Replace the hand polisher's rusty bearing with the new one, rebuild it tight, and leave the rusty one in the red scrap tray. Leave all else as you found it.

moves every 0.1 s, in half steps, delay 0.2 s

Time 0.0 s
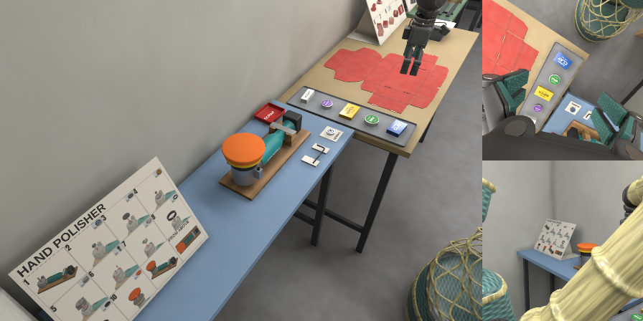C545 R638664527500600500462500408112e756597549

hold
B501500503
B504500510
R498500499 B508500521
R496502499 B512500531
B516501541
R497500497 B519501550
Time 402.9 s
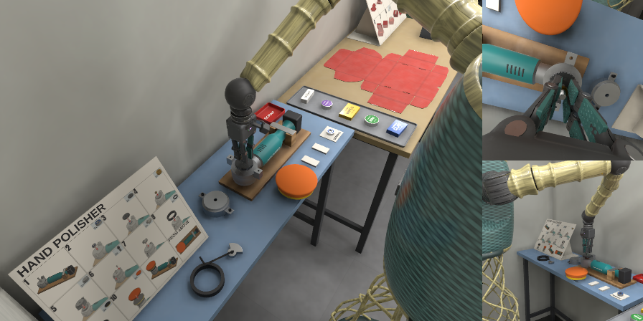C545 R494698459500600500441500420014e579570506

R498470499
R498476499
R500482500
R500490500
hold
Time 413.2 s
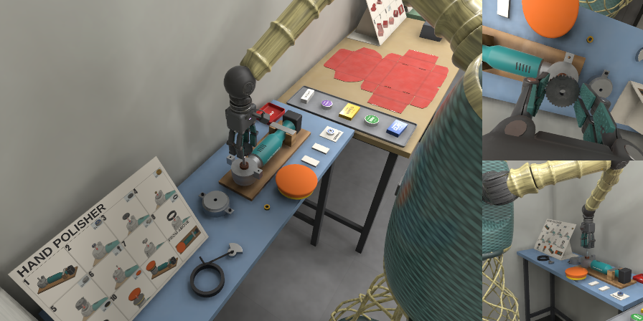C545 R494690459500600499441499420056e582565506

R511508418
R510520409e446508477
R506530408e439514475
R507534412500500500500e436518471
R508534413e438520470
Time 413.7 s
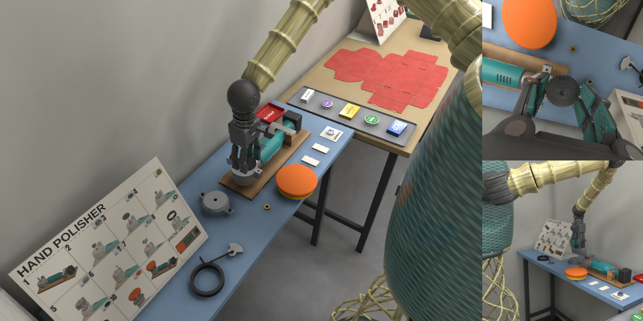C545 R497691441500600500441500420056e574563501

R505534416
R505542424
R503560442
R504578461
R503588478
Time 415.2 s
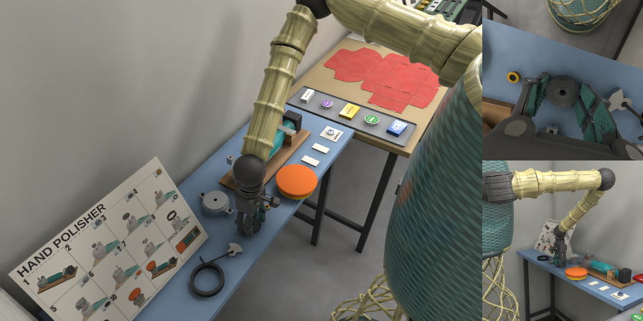C545 R499727413500600500441500419056e546588488

hold
hold
R500500500500500500517
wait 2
R501500498
hold
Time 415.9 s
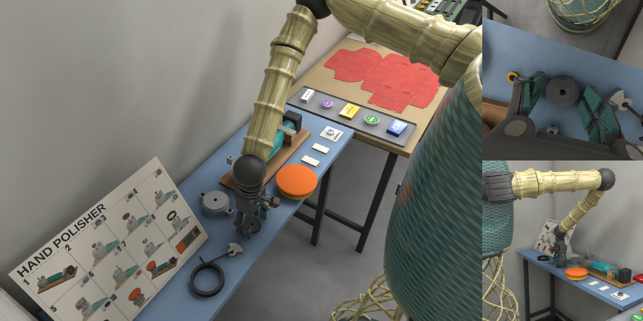C545 R499727413500600500441500420074e546588488

hold
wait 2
R500488500
R500474500
R499458502
R499446502500500500495
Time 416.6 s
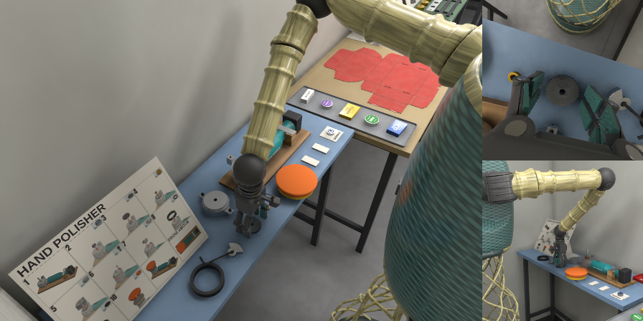C545 R499725413500600500441500420074e546587488

R498428512
R497414524500500500490e540438519
R496412534e549442524
R495422544501500498486e552450522
R493444563
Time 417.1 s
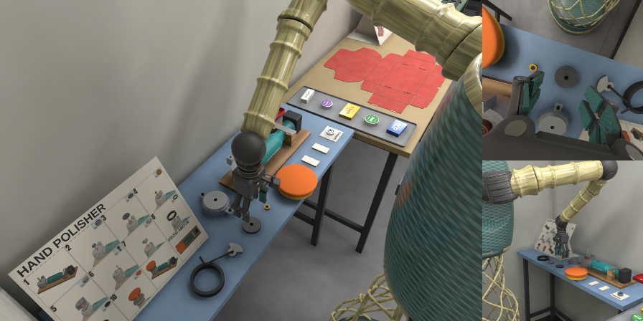C545 R499709416500600500441500420074e552574491

R494464580501500498496
R493468590
R494468592500500500495
R494468592
R495476589500500500496
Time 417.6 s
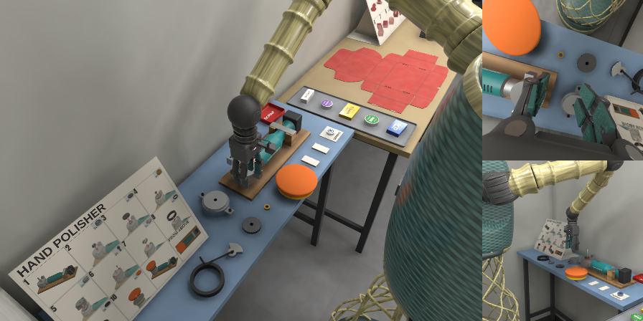C545 R497694436500600500441500420052e568565499

R489498582
R486522571
R490540547
R494546519
R499540502
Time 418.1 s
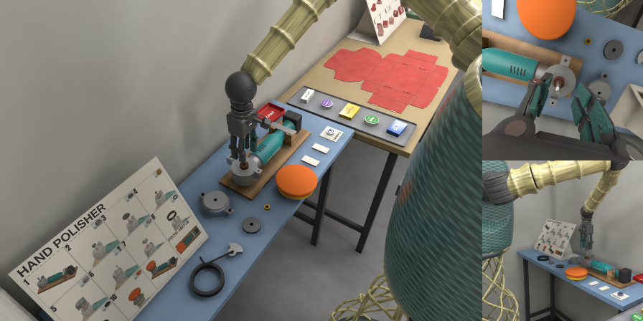C545 R494693458500600499441499420046e581566505

R501528498502500501503
R501516498502500501503
R501506498500500500495
hold
hold
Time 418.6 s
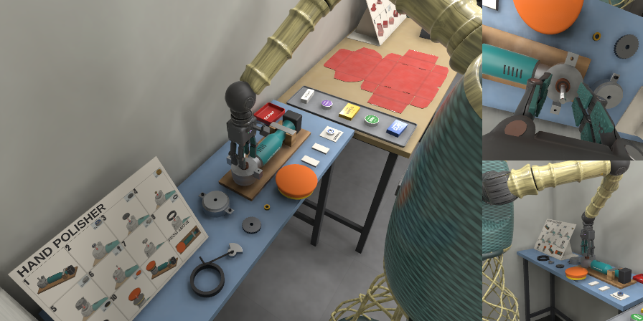C545 R494701459500600500441500419046e578571505

hold
R498498499
hold
R498498499
R498498499
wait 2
R500506500500500500503
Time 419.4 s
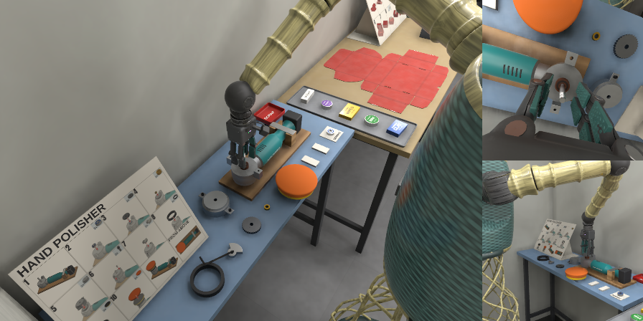C545 R494701459500600500441500420044e578571505

R500512500500500500497
R500520500
R500524500
R503520499
R503514499
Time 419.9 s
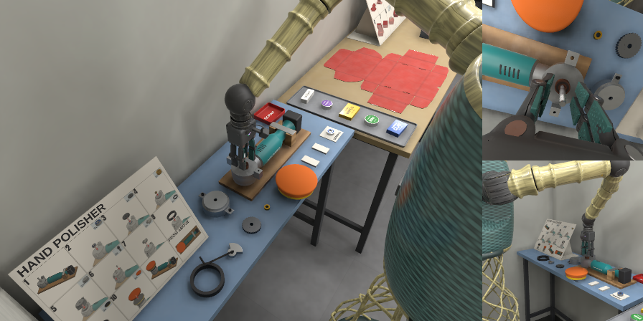C545 R494704459500600500441500419041e577572505

R501508498
R498506499
R498502499
hold
R501498498500500500460
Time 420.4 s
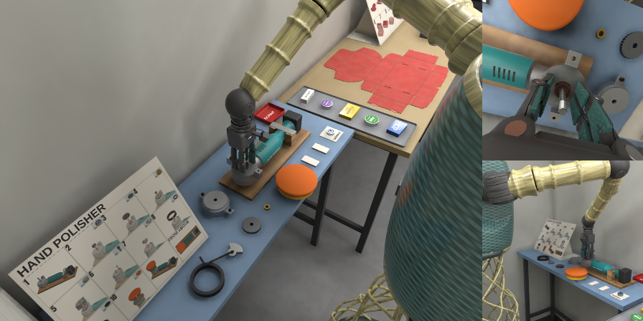C545 R494707459501600500441500420041e576575505

hold
hold
hold
hold
hold
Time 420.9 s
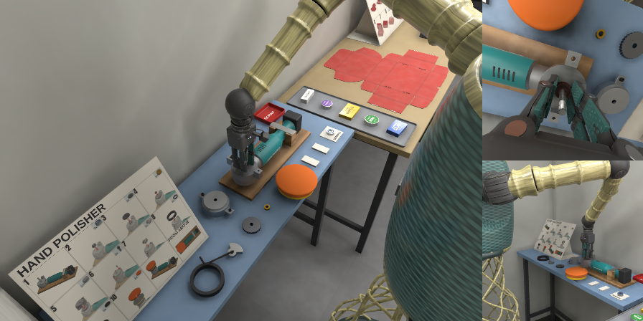C545 R494707459501600499441500420026e576575505

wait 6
R503500499
hold
hold
hold
R500500500
R500498500
R500494500
R500490500
R498488499
R499490497
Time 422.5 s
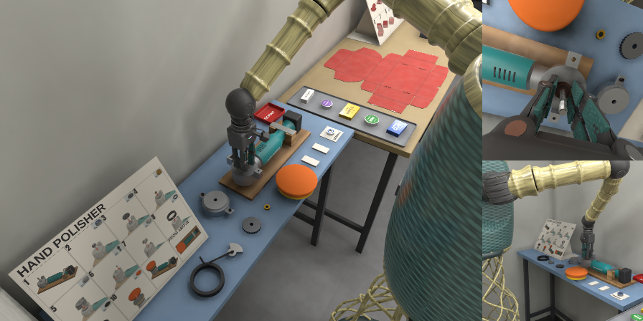C545 R494707459501600499441500420026e576574505

R501492498
hold
R500496500
R500498500
hold
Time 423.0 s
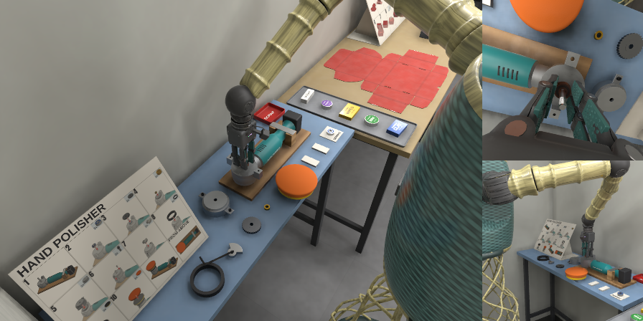C545 R494705459500600499441500420026e577573505

hold
R500492500
R500482500
R500472500
R501466498
R501464498
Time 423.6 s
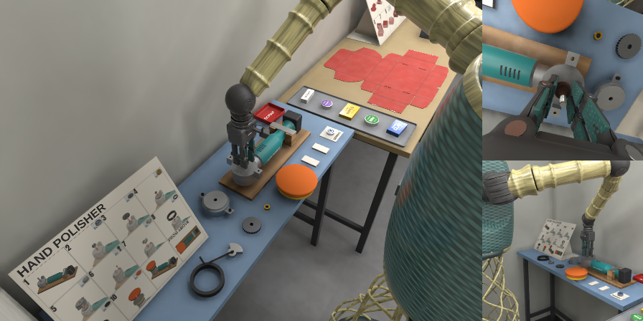C545 R494703459501600499441500420026e578572505

R499466497
R498466499
R500466500
R502472501
R500482500
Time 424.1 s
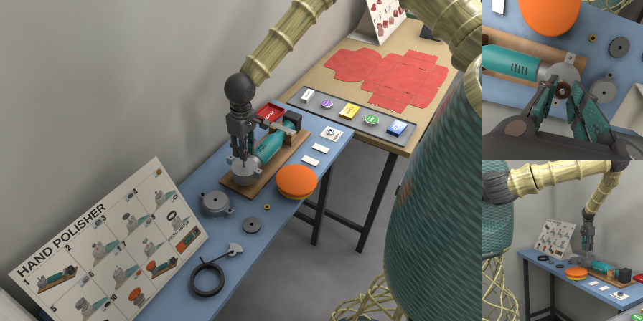C545 R494694459500600500441500420026e581567505

R500490500
hold
hold
hold
R506498521
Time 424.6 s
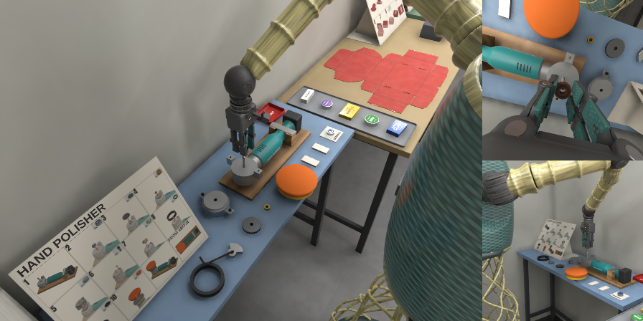C545 R494689459501600499441500420026e582564505

R513494546
R521496574501500503500
R528500592503500503500
R530504599503500503500
R529506601503500503500
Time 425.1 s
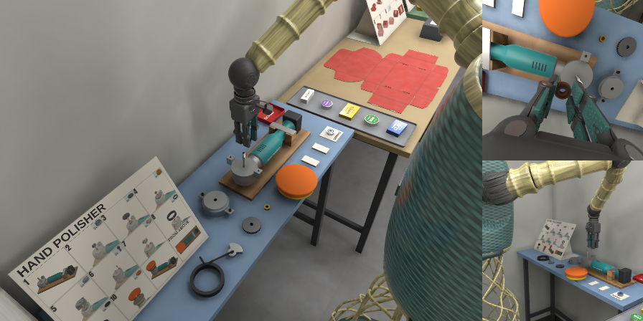C545 R498689471500600500441500419026e589564508

R530508599505500504500
R530508597505500504500
R530510597505500506500
R532512600505500506500
R533514602
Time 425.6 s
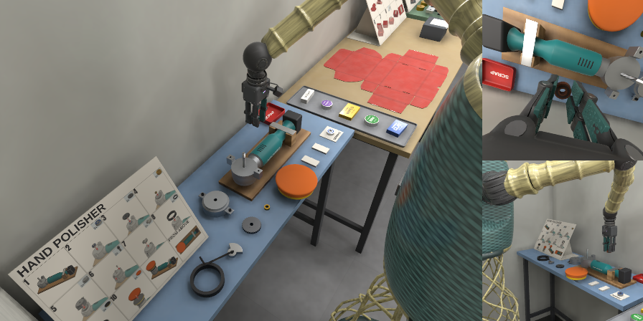C545 R506691498496600503441500419026e606568514

R530512604505500504500
R531512602505500506500
R534514601505502506500
R533524596
R530534591503500503500
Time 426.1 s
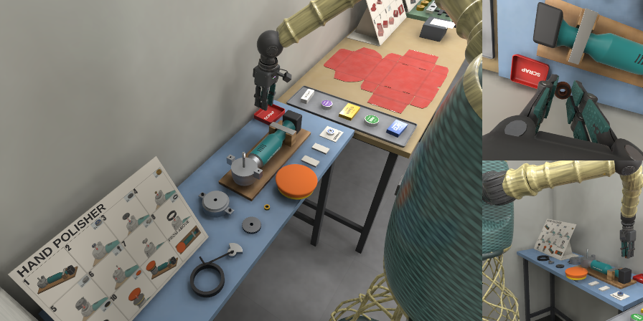C545 R514694524492600505441500419026e620573517

R526546579
R521554565503500503500
R512558542
R505558518
R499550504
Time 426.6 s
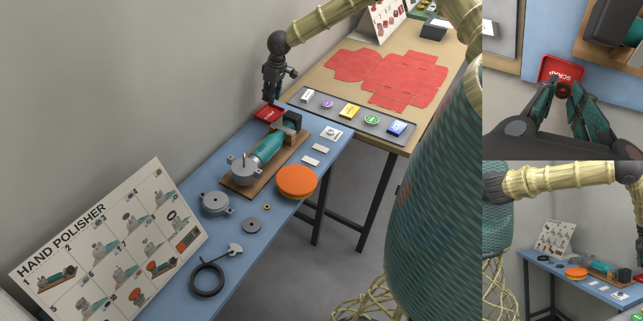C545 R522706548489599507440499420026e625582518

R496536499
R499518497
hold
hold
hold
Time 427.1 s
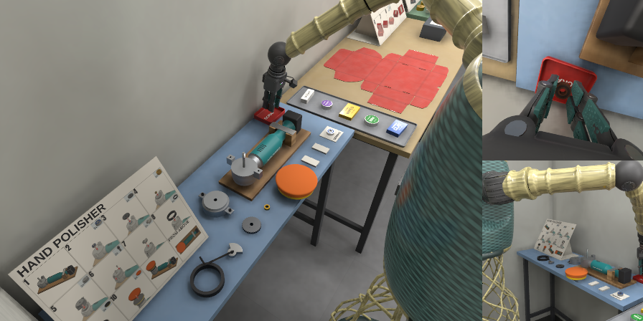C545 R522717550489599508440500420026e621588519

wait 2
R499504497
R501512496
R499520496
R499524497
R499522497
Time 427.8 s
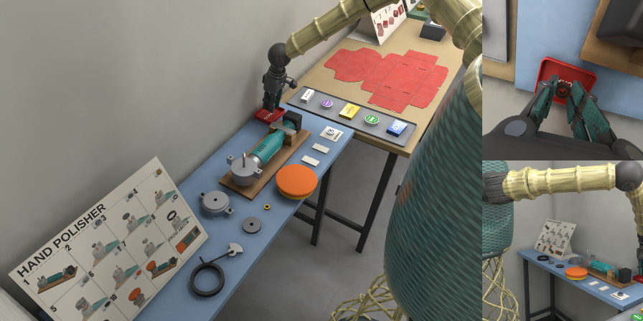C545 R522718550489599508440500420026e621588519

R501520498
R501514498
R499510497
R498506499
R500504500
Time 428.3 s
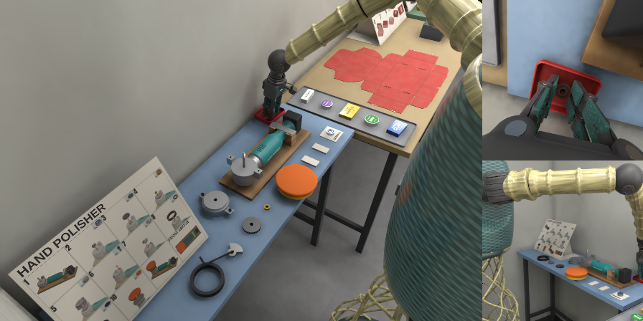C545 R522723549489599508440500420026e619591519

hold
hold
hold
R501502498501500498514
hold
hold
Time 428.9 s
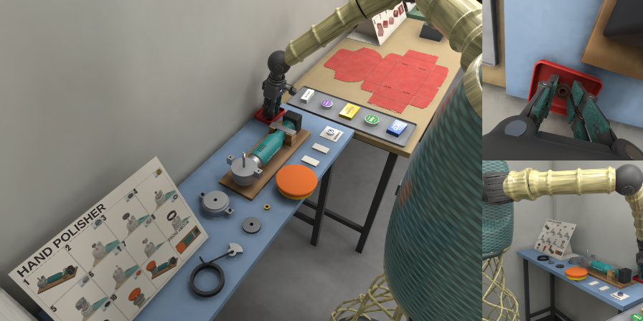C545 R522725550489599508440500420026e618592519

hold
hold
hold
hold
hold
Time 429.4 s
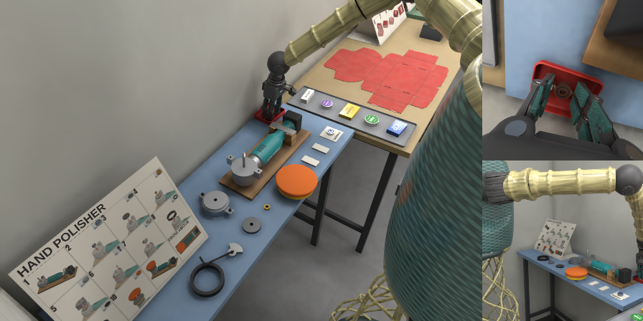C545 R522725549490599508440500420040e618592519

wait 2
R500488500
R503474499
R505458497
R508446496500500500503
R522432496
R537422497498500499506
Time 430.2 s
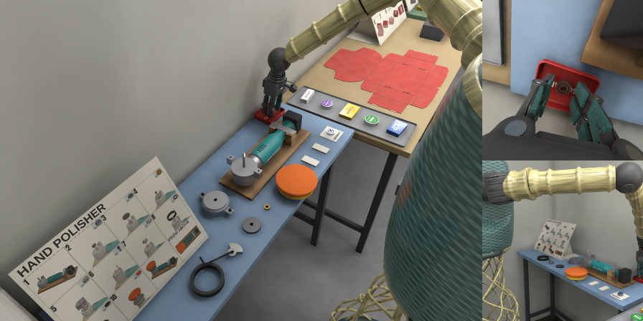C545 R522720549489599508440500420040e620589519

R551426491497500497500
R558438482
R567466466497500495500
R577492455496500492500
R583504448494500492500
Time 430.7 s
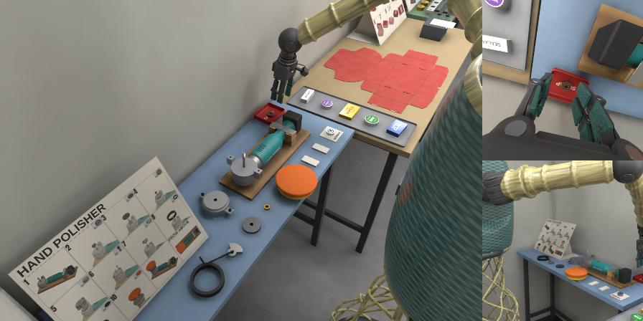C545 R533702547490599507441500420046e637580518

R586506447494500494500
R588506448495500494500e588520486
R585508449496500492500e587524483
R578512451494500492500
R567520454
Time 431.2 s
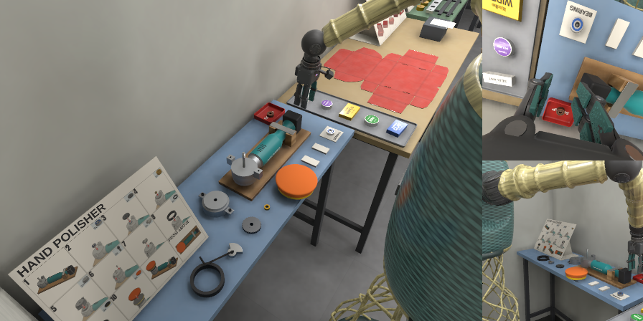C545 R555702535495600504441500420046e660582515

R552532462497500497500
R540542464497500497500
R533546468
R528546471499500497500
R522536476
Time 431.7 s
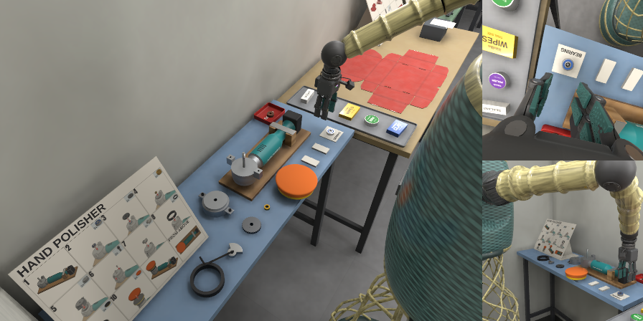C545 R571707525499600501441500420046e674588511

R517526480
R507514490
R501504496
hold
hold
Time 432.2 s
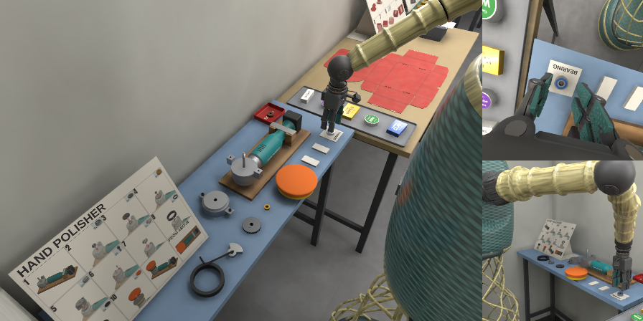C545 R577717518500600500441500420046e675590511

hold
R500504500500500500503
R500512500500500500497
R502520501
R503526503
R503524503
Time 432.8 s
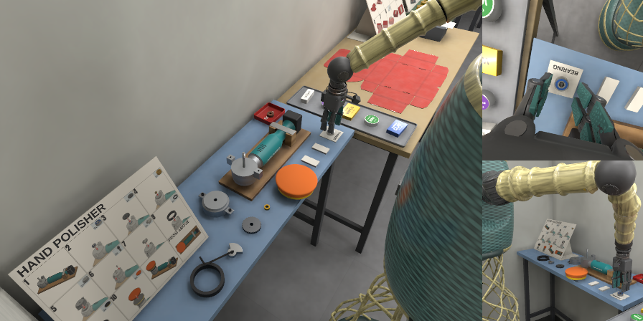C545 R577719518500600500441500420047e674590511

R501520503
R500516500
R501512498
R499508497
R499506497
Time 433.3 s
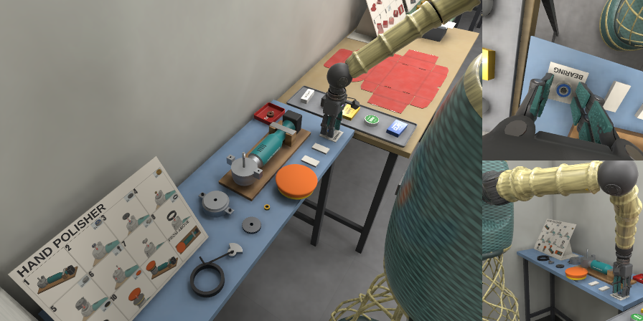C545 R578725519500600500441500420043e671591513

hold
hold
hold
R501500498500500500495
R501500496500500500460
R501500498500500500460
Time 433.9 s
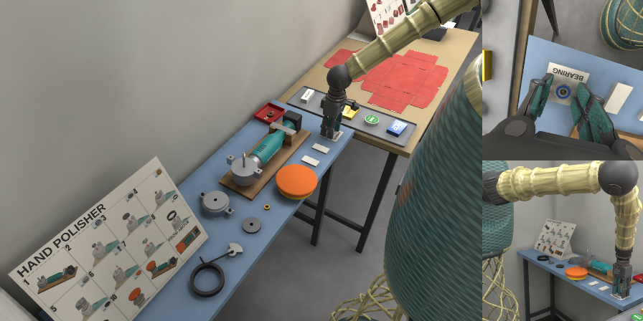C545 R578726519500600500441500420043e669591513

R499500497500500500472
hold
hold
hold
hold
hold
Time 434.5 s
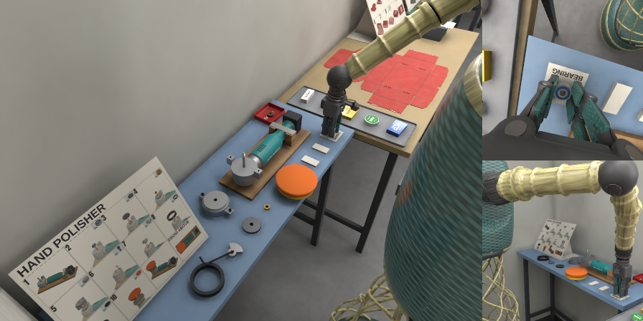C545 R578726519500600500441500419026e670591513

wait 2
R500492500
R500484500
R498474499
R497466497
R486448491
R474430483e514490494
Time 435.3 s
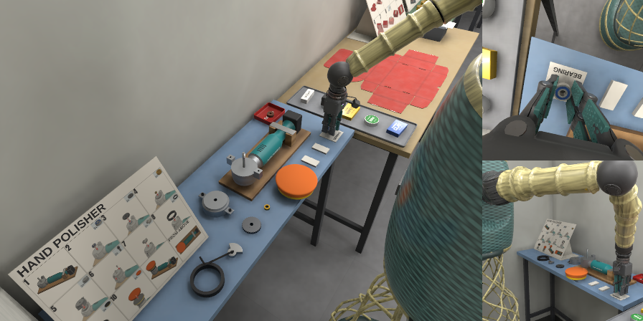C545 R578722519500600500441500419026e672591512

R460416475e505484497
R450416466e487476502
R437434453e457468512
R427454446
R418470441
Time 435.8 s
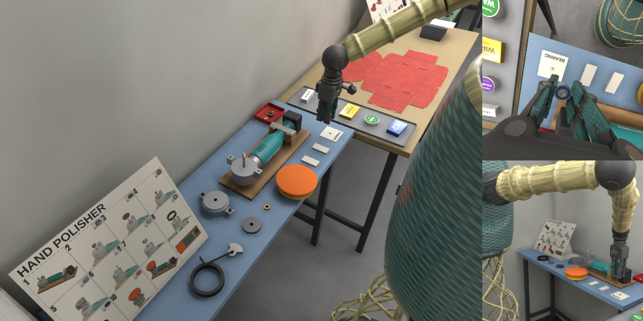C545 R568703513500600500441500419026e674587511

R413480437
R411484435
R411480437e394474511
R413480437e398478506
R412480439e397478501
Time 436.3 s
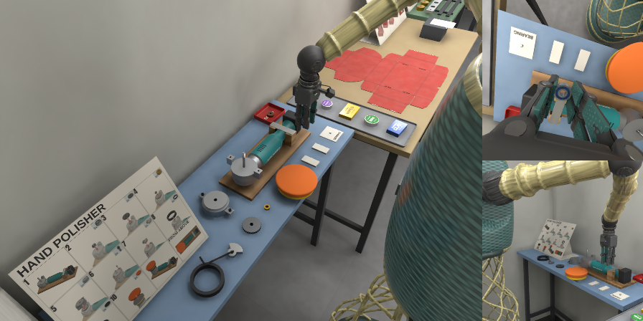C545 R546696496501600500441501419026e649576516

R412482441e396480497
R410480440e398482491
R412480441
R414480440
R415480438
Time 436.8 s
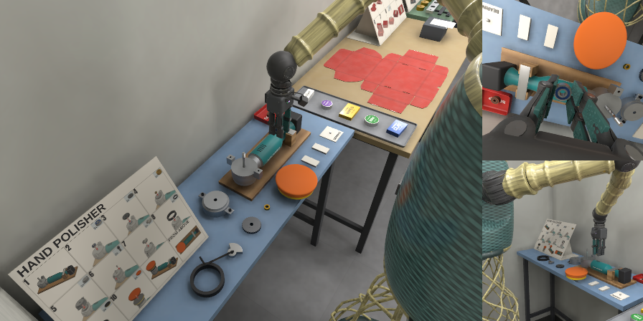C545 R522691480501600500441500420026e620570516

R418484441
R434488450
R451494462
R463500470
R469504471
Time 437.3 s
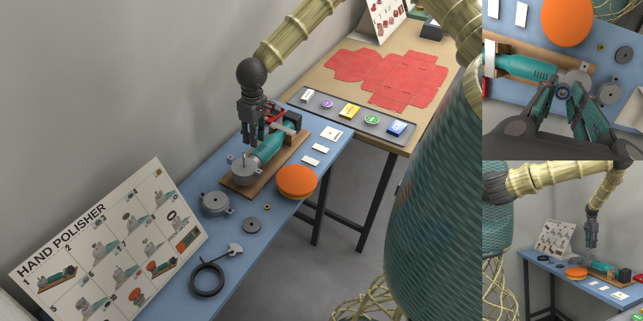C545 R503688466501600500441501420026e595566510

R474508477
R479508481500500500500
R491508489
R499508497
hold
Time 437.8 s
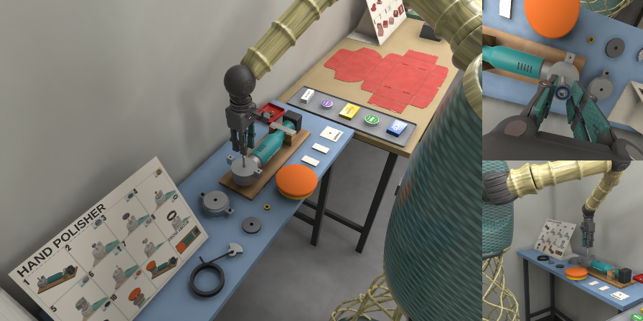C545 R494689459500600500441500420026e584567507

hold
hold
hold
hold
R501500498
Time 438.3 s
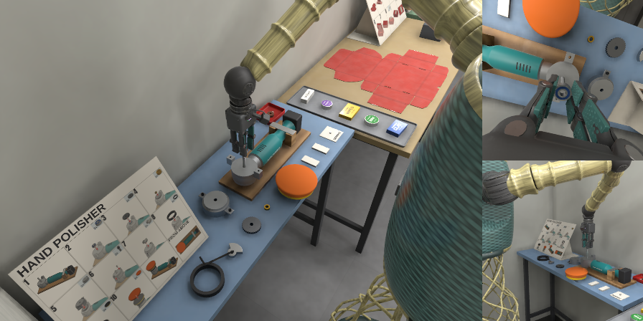C545 R494690459500600500441500420026e584568507

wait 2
R501502498
R503504499
R502506501
R500506500
hold
